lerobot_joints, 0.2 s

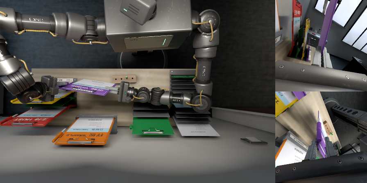R joints 2 123 3 124 -64 49 65, 313 -435 1221, -12 34 -93, -92 30 23, 23. L joints 71 5 -110 105 15 2 -99, 331 -236 1109, -21 -98 0, -94 21 26, 3. Torso joints 831. Base. Camera 391 -56 2106, -4 -1 -100, 6 100 -1
{"right_j1.pos": 1.8, "right_j2.pos": 122.9, "right_j3.pos": 3.1, "right_j4.pos": 124.2, "right_j5.pos": -64.0, "right_j6.pos": 49.0, "right_j7.pos": 65.2, "right_grip.pos": 21, "left_j1.pos": 70.8, "left_j2.pos": 5.0, "left_j3.pos": -109.9, "left_j4.pos": 105.0, "left_j5.pos": 15.2, "left_j6.pos": 2.3, "left_j7.pos": -99.0, "left_grip.pos": 3, "t1.pos": 830.5, "forward.pos": 0.0, "left.pos": 0.0, "turn_left.pos": 0.0}

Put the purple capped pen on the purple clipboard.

{"right_j1.pos": -8.8, "right_j2.pos": 131.3, "right_j3.pos": 10.8, "right_j4.pos": 125.7, "right_j5.pos": -64.8, "right_j6.pos": 47.0, "right_j7.pos": 63.0, "right_grip.pos": 21, "left_j1.pos": 70.4, "left_j2.pos": 5.1, "left_j3.pos": -109.9, "left_j4.pos": 104.7, "left_j5.pos": 15.7, "left_j6.pos": 2.8, "left_j7.pos": -99.3, "left_grip.pos": 0, "t1.pos": 831.3, "forward.pos": 0.1, "left.pos": 0.0, "turn_left.pos": 0.0}
